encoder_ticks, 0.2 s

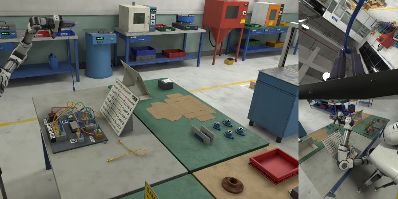R joints -69 102 37 111 -53 -79 83, 742 131 709, 99 16 -5, -14 63 -76, 13. Torso joints 683. Base. Camera 555 -1645 1003, 36 83 -43, 93 -37 5
1265,3212,2464,3313,1443,1146,2988,13,683,0,0,2048

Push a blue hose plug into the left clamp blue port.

1266,3213,2464,3312,1443,1145,2988,0,683,-7,23,2049
